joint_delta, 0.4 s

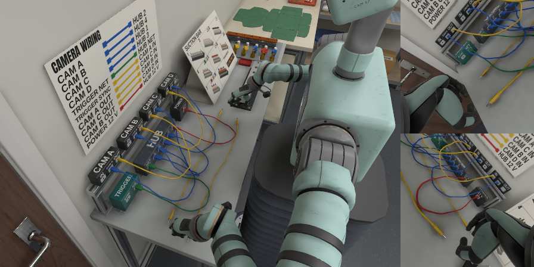R joints -16 48 -8 137 53 -77 41, 304 -278 56, 0 0 -100, 96 28 0, 9, tips 14 24 90, 15 55 92, 6 36 62. L joints 1 90 -41 139 29 -59 97, 296 333 58, 0 1 -100, -100 -1 0, 8, tips 15 -25 90, 15 -54 91, 5 -37 62. Torso joints 330. Base. Camera 140 629 829, 24 -65 -72, -94 -35 0

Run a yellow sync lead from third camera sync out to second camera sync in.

R486451462449429556447499t500500500i500500500m500501500 L488424471442439514478501t500500500i500500500m500500500 B500500500
